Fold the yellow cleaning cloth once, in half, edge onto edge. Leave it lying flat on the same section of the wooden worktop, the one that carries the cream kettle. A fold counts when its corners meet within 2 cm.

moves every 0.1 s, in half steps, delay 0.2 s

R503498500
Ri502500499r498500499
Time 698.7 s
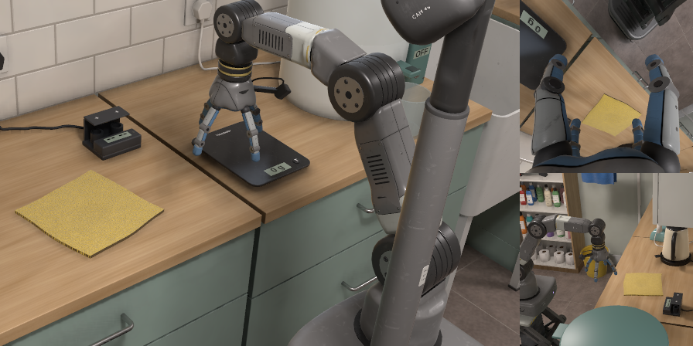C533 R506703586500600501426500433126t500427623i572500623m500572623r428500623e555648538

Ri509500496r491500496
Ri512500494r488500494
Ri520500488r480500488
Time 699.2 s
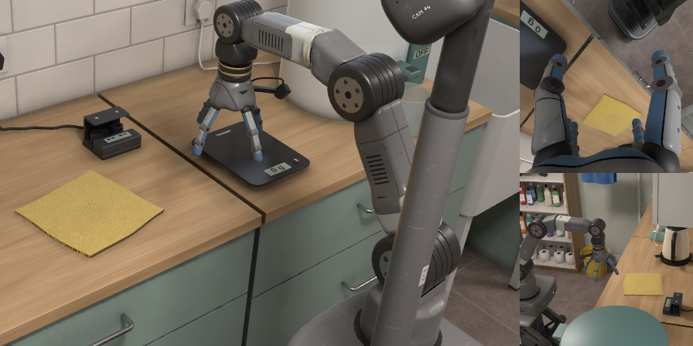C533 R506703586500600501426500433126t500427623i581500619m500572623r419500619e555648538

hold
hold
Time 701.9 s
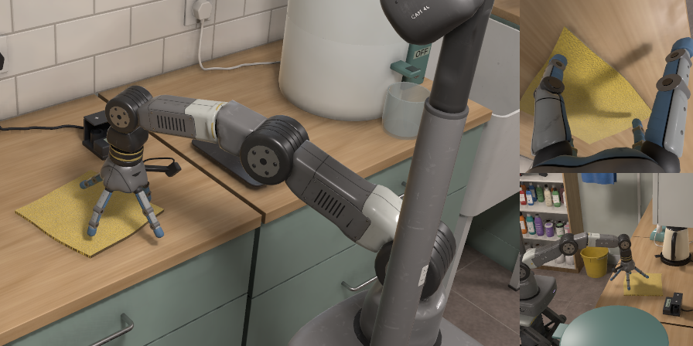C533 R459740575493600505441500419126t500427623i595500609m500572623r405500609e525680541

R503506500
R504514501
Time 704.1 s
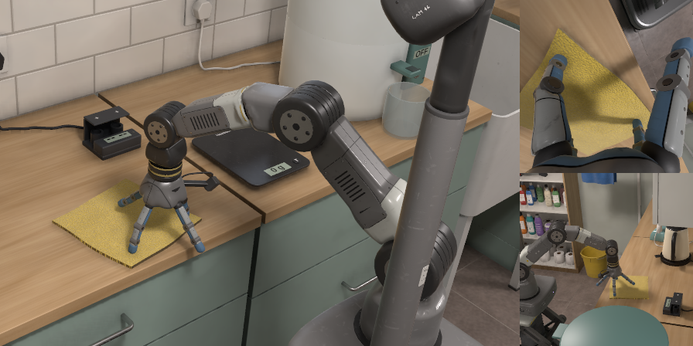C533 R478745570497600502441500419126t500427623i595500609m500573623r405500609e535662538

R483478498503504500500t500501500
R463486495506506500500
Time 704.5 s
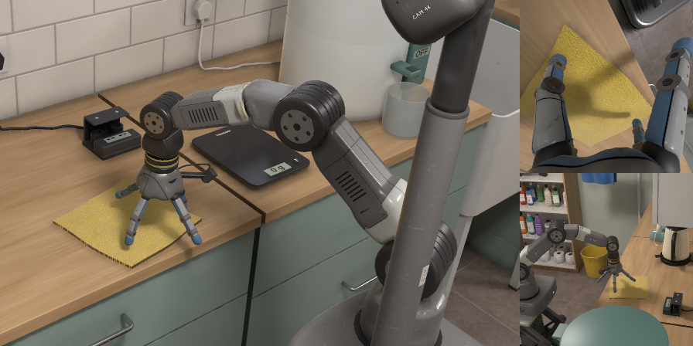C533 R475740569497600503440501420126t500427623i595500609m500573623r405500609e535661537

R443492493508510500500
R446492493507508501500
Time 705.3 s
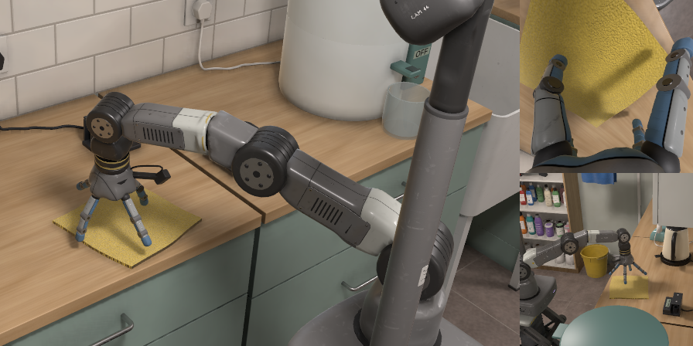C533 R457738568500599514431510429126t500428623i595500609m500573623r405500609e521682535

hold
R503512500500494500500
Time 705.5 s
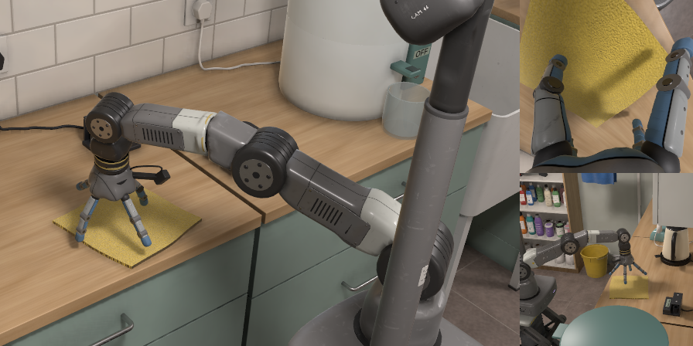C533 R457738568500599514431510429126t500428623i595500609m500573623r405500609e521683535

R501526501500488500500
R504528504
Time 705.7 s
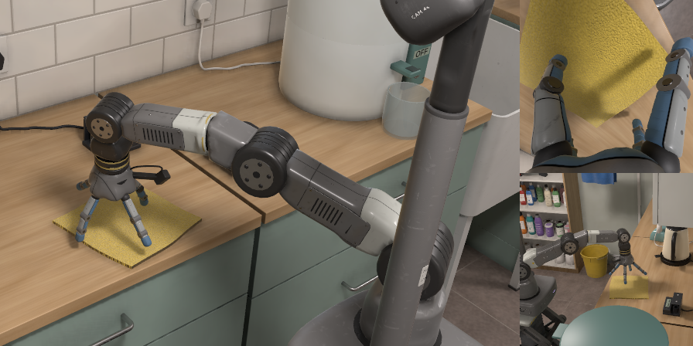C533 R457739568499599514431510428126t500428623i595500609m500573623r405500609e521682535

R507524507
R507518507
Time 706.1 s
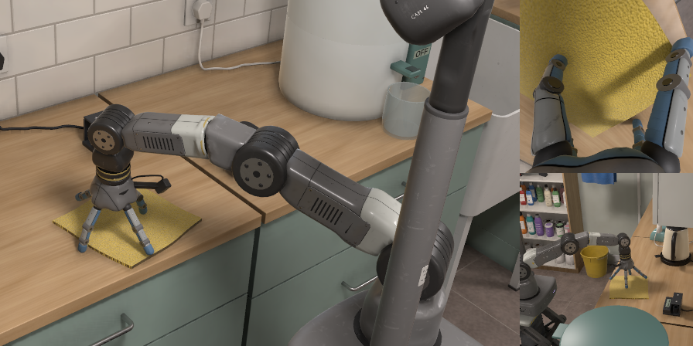C533 R457745569499599514434509425126t500428623i595500609m500574622r405500609e521682536

R512512511m500496502
R513506512m500493503
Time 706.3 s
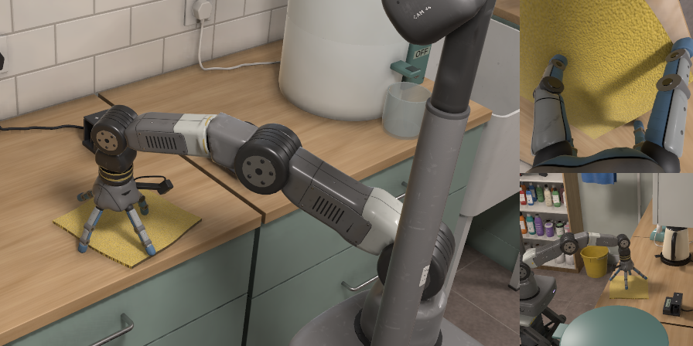C533 R458745570498599513434508425126t500428623i595500609m500577621r405500609e522682536

R513500515m500489505
R513488512m500487506
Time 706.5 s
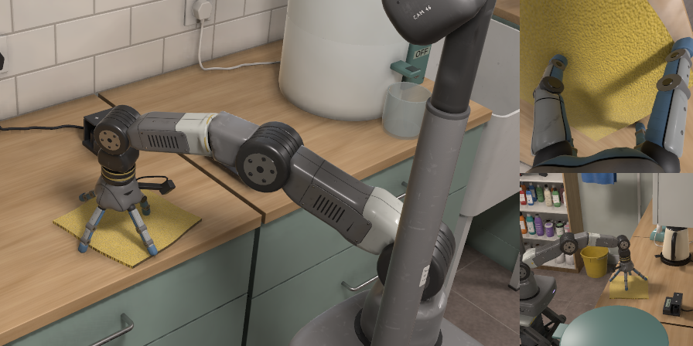C533 R458746571497599512434508425126t500428623i596500609m500581619r405500609e522681537

R512480511t500504500m500485504
R507480507501498499500t500505500m500491502
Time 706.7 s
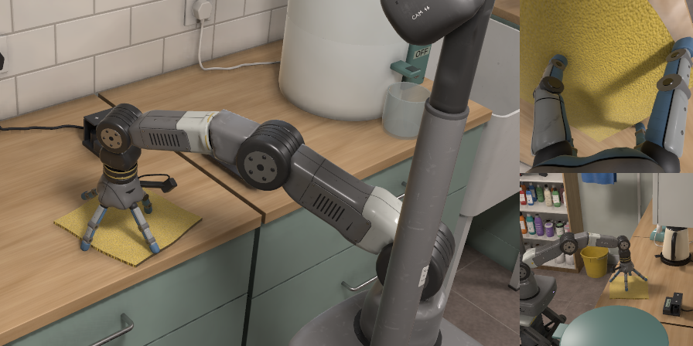C533 R459746572498599513434508425126t500428623i596500609m500579620r405500609e523680538

R504484501t500510500m500491499
R501488499500498500500t500503501m500498501
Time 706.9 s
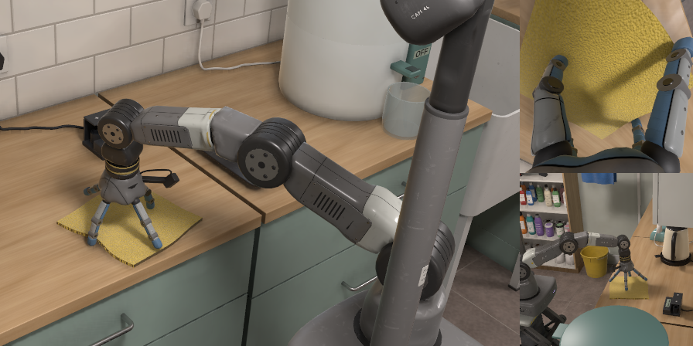C533 R460744573499599513435509425125t500430623i596500609m500568624r405500609e523680538

R500492497500498500500t500504501i498500502m500495501r502500501
R499496499500498500500t500506500i500500499m500496500r499500499
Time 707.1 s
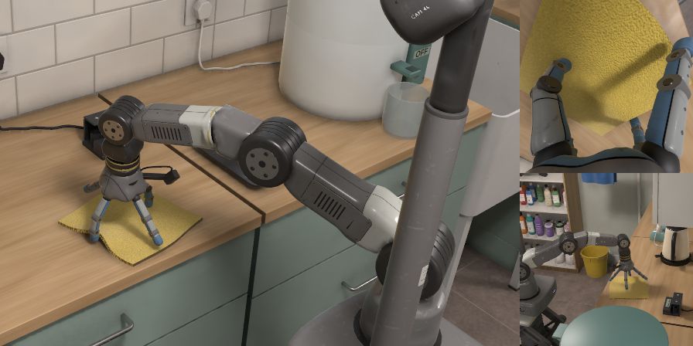C533 R460742573498599513435509424116t500435623i596500609m500564624r405500609e523679538

R497496497499498501500t500509499m500492499
R498496496499498501500t500508499m500492499
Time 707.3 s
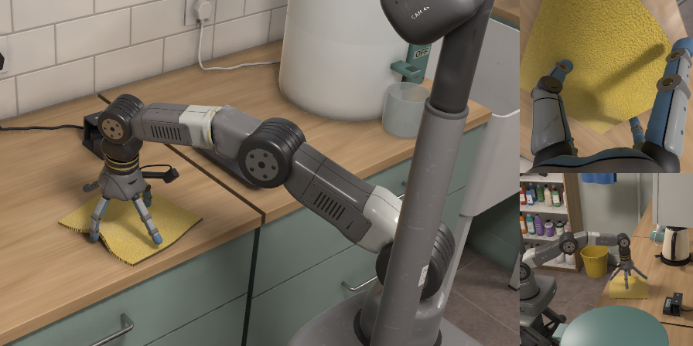C533 R460742573498599513436509424114t500436624i595500610m500563624r406500611e523680538

R500494497t500499500m500499500
R498494496500498500500t500501501i501500499m500495501r501500500
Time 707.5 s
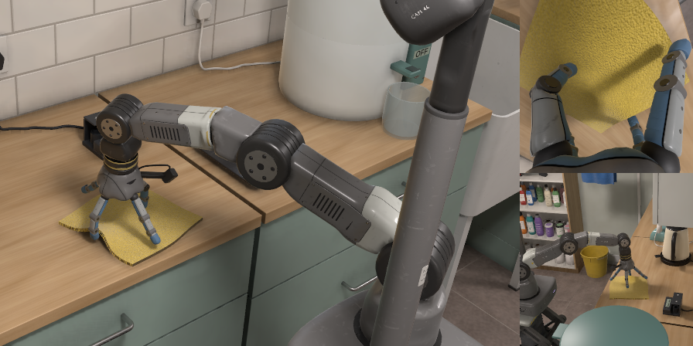C533 R459742573498599512436508423102t500443624i593500611m500558624r406500611e523680538

R498496496499496501500t500504500i504500497m500491500r498500498
R498496496t500510499r498500498
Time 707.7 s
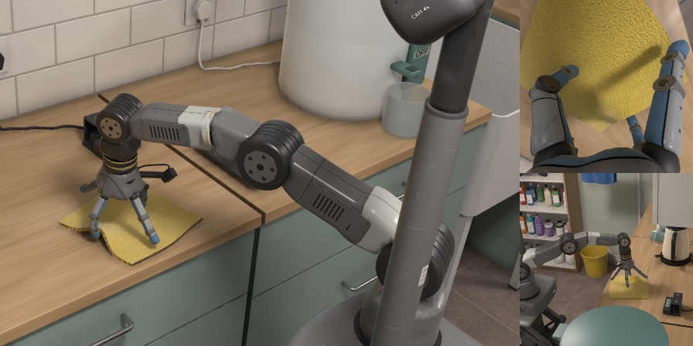C533 R459742572498599512437508423101t500443624i593500612m500557624r405500610e523681538

R498494496499498501500t500510499m500491499
R498496496t500508499m500491499
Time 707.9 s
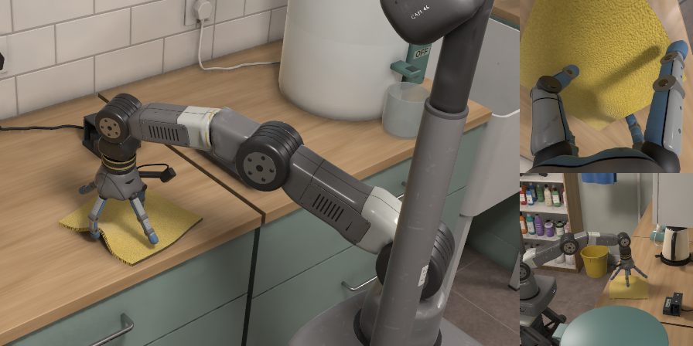C533 R458741572497599512438508422092t500446624i593500612m500552624r407500612e523681538

R498496496499498499500t500506500m500491500
R498496496497498500500t500505500m500495500
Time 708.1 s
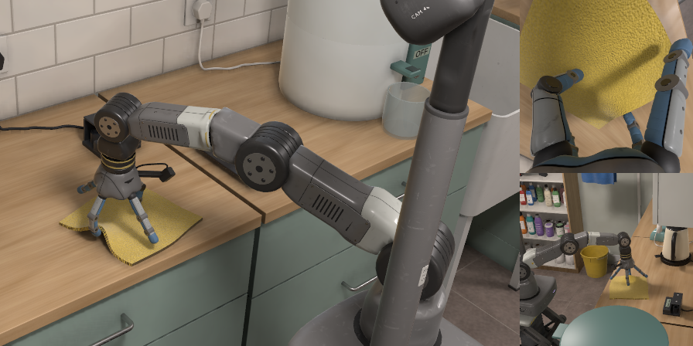C533 R458741571497599511438507422081t500452623i595500610m500547623r407500611e522681538

R498496496499498501500t500506500m500495500
R500494497t500510500m500495500
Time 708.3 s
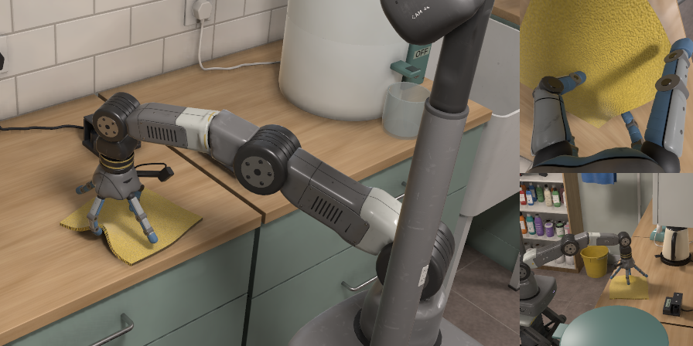C533 R457741571497599511439507421073t500456623i595500610m500542623r406500611e522683538

R501494496t500510500m500489500
R500496494499498501500t500502500i501500499m500496500
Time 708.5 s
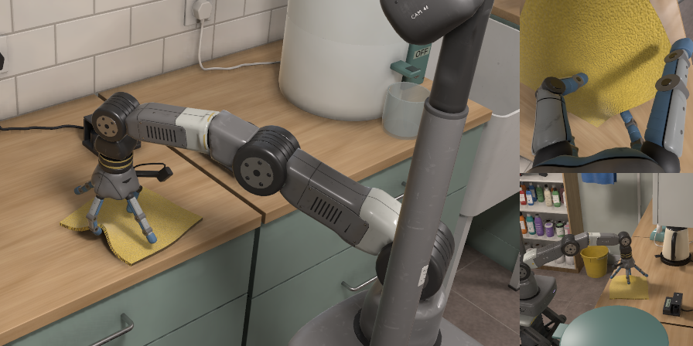C533 R457741571497599510439506421067t500459623i595500610m500540623r406500611e522683538

R498496496t500503499i499500501m500492498r500500499
R500496497t500505500i501500499m500494500r497500498
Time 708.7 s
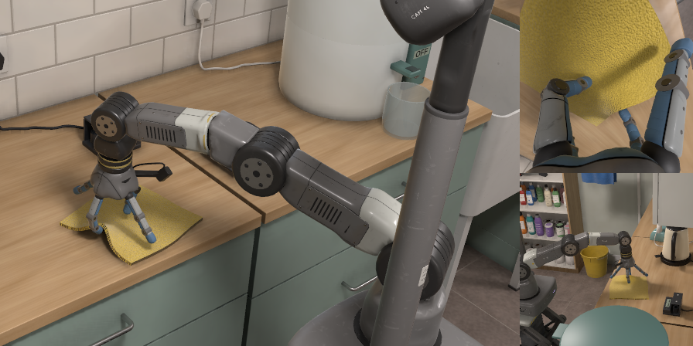C533 R456740570497599510440506421056t500466623i595500610m500535623r406500611e522684538

R500496494500500503500t500511500i502500498m500489500
R500494494t500511501
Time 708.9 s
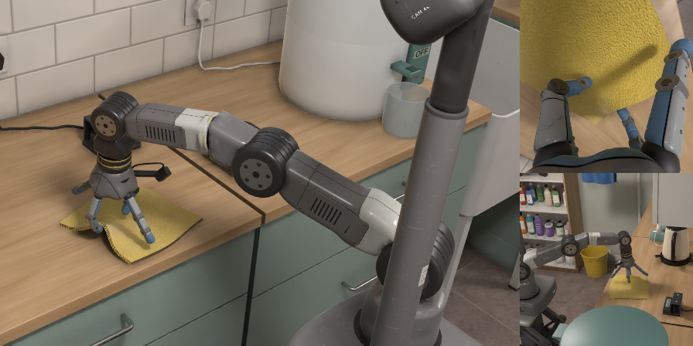C533 R456740570496599510440506420053t500466623i594500610m500532623r407500612e521684538

R500494494t500502499i501500499m500496499
R498494496499498501500t500504498i499500501m500492497r501500500
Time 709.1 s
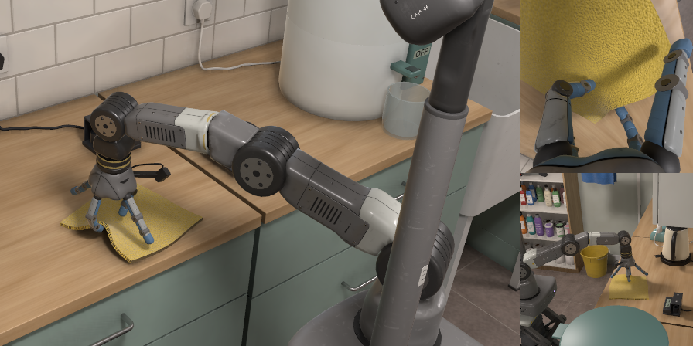C533 R455740569495599510440505420041t500473623i594500610m500527623r406500611e521683537

R498496496t500505500i502500498m500490500r498500498
R501496496t500504501m500499501
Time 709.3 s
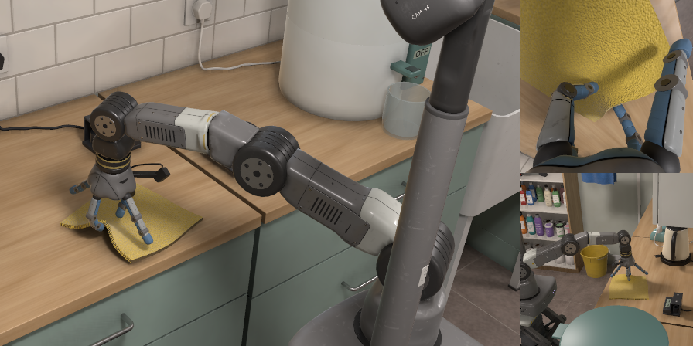C533 R455740568495599509441504420035t500475622i594500611m500523622r406500611e521683537

R500496494500500503500t500502500i501500499m500497500r498500498
R500494494t500507500i502500498m500496500r497500497
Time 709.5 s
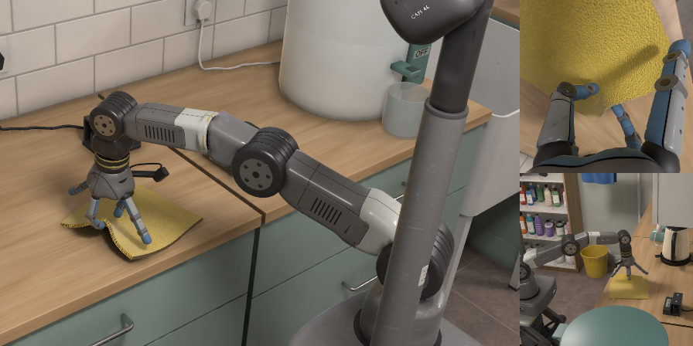C533 R455740568495599509441504420027t500479622i594500611m500518622r408500612e521684537

R500494494t500504500m500496500r497500497
R500494494t500504501i503500497m500496501
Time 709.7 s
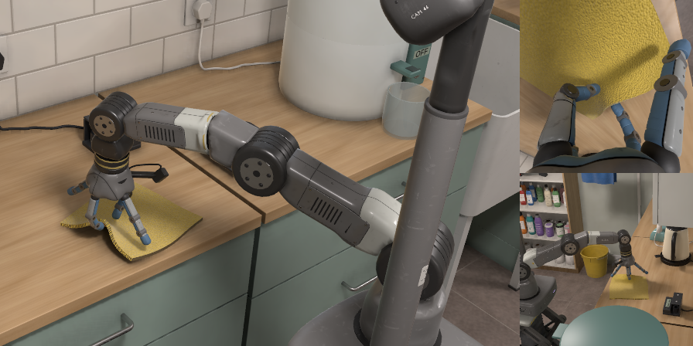C533 R454739568494599509441504420026t500479623i593500611m500519623r407500612e521683537

R501496496499498501500t500504500m500496500
R503494500497498503500t500505500m500495500
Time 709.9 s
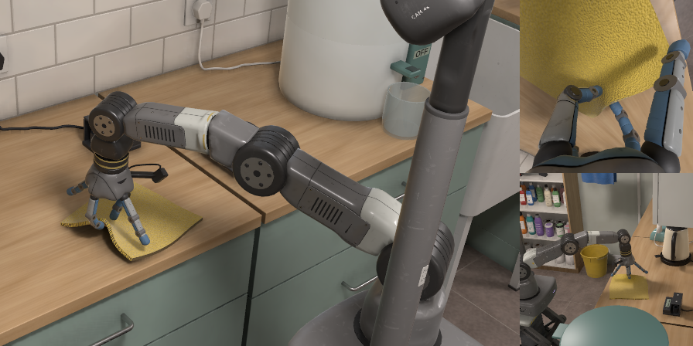C533 R454739567494599509441504420019t500484623i593500611m500516623r408500612e521683536

R506490503497500503500t500505500m500495500
R507488507494500503500t500505500m500495500
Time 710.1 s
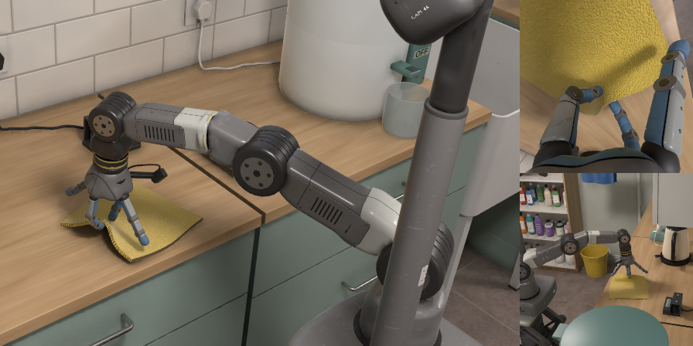C533 R454739567493599508441503419015t500486623i593500611m500514623r408500612e521682536

R512484511493500504500t500502499m500496498
R514478517492500503500t500505497i501500499m500492496r498500499
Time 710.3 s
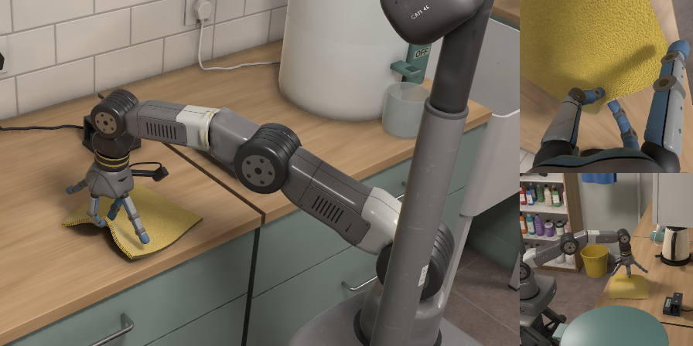C533 R454738567492599507441501419010t500488623i593500611m500511623r408500612e522681537

R516472515492500503500t500505497i499500501r501500500
R510482510i498500502r502500501
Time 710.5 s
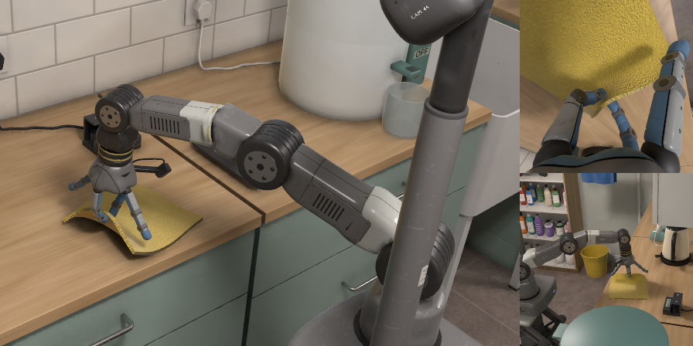C533 R455736569490599504441498419005t500490623i593500611m500509623r408500612e523680538

R506492503499500501500i498500502r504500503
Rr506500504
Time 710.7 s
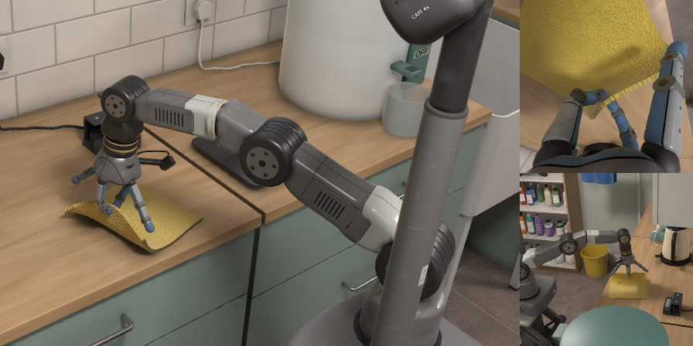C533 R456734570489599501441495419004t500491622i591500613m500508622r408500612e524680540

Ri498500501
Rr505500503
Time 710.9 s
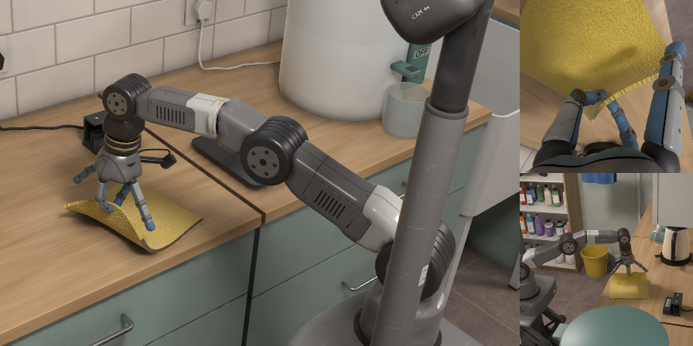C533 R456734570489599501441495419004t500491622i590500614m500508622r410500613e524680540

Rr504500502
Rr503500502
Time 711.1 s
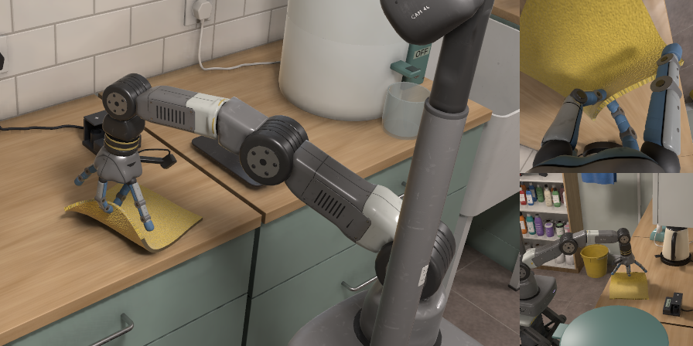C533 R456734570489599501441495419004t500491622i588500615m500508622r414500616e524680540

Ri503500498
hold
hold
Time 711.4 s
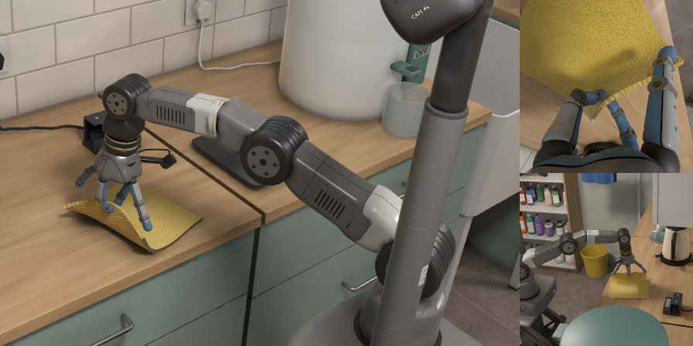C533 R456734570489599501441495419004t500491622i585500617m500508622r417500618e524680540

hold
hold
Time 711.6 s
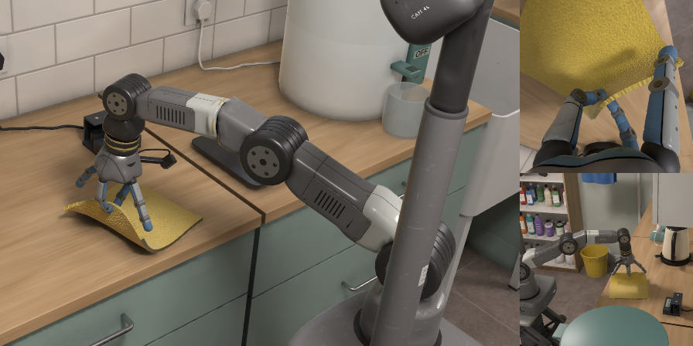C533 R456734570489599501441495419004t500491622i587500616m500508622r417500618e524680540

R516478515489498509500
R526460531478496517500
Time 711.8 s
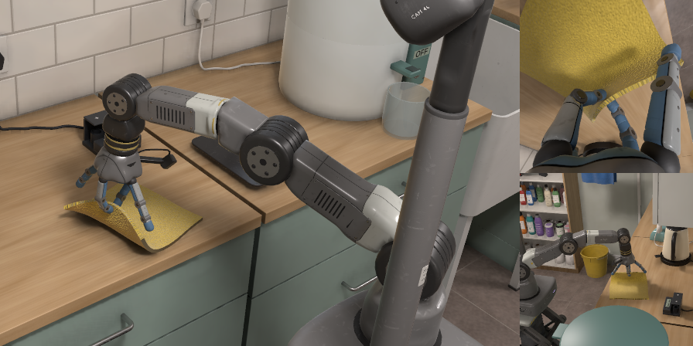C533 R456734570489599501441495419004t500491622i588500615m500508622r417500618e524680540

R533456540475498520500
R535462545476500519500t500504499
